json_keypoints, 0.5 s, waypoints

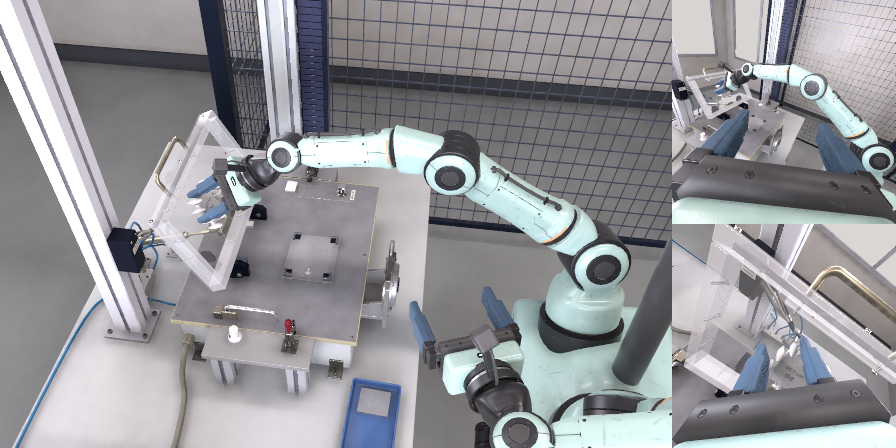R 734 -191 284, 79 15 -59, 51 -69 51, 44. L 254 122 469, 35 -92 -15, -93 -36 2, 94. Camera 332 656 1184, 10 -68 -73, -99 -15 0
{"right": {"points": [639.0, -208.5, 354.6, 717.9, -168.7, 267.4, 750.5, -213.0, 300.1]}, "left": {"points": [212.0, 232.7, 486.7, 201.3, 101.4, 470.1, 307.6, 142.4, 467.6]}}

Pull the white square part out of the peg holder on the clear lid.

{"right": {"points": [639.3, -207.9, 349.4, 718.4, -168.2, 262.3, 750.9, -212.5, 295.1]}, "left": {"points": [212.2, 232.6, 486.8, 201.4, 101.2, 470.3, 307.7, 142.2, 467.8]}}
